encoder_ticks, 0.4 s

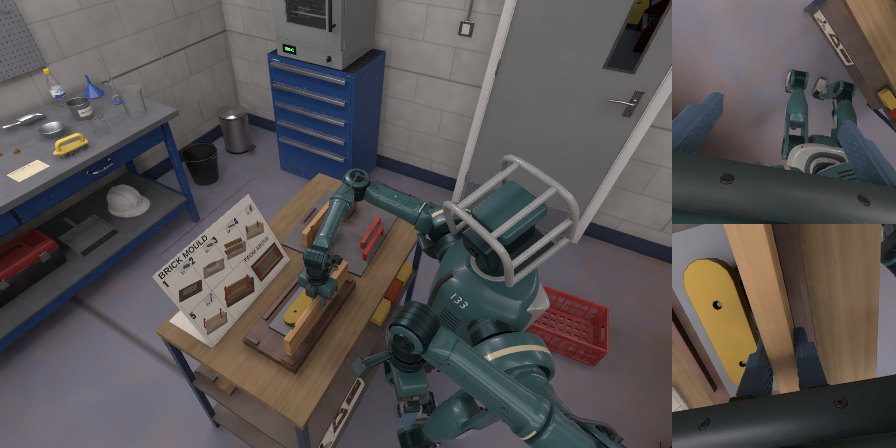R joints 102 38 -103 104 -83 82 11, 448 -145 110, 0 0 -100, -80 60 0, 20. L joints -10 132 47 104 -40 105 -137, 321 266 403, 0 0 -100, 0 -100 0, 110. Torso joints 384. Base. Camera 474 570 1135, -8 -72 -69, -99 11 0
3204,2479,876,3232,1109,2986,2177,20,1936,3547,2584,3232,1590,3238,484,110,384,0,0,2048

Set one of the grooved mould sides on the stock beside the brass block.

3194,2472,871,3224,1104,2983,2177,0,1937,3546,2584,3232,1590,3238,484,110,385,0,0,2048
